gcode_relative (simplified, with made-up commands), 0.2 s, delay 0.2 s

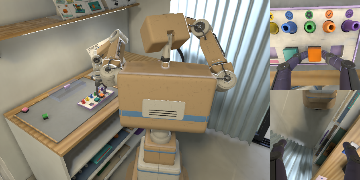R 407 -51 1080, 0 0 -100, 0 100 0, 126, tips 0 -74 146, 0 74 147. L 319 450 821, 0 0 -100, 91 -40 0, 24, tips 0 20 145, 0 -21 146. Base. Camera -800 24 1600, 83 13 -54, 14 -99 -2

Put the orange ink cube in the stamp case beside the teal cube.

T2 G91 G1 X0.1 Y0.3 Z-0.5 A0.0 B0.0 C0.0 S9.3
